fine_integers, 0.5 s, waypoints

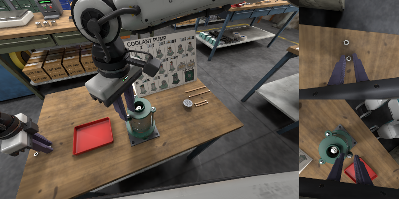R 356 37 202, 0 0 -100, -79 62 0, 28. L 349 400 13, 0 0 -100, 89 46 0, 22. Base. Head -7 50. Camera 146 -9 513, 63 -8 -77, -12 -99 0
35646,3714,20247,-13780,28230,-62,2810,34940,39996,1255,-16277,-26817,7,2155,0,0,0,-1218,8801

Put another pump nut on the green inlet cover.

35627,3631,19743,-13768,28240,-67,2210,34923,39903,1350,-16278,-26822,11,2155,0,-1,4,-1214,8799
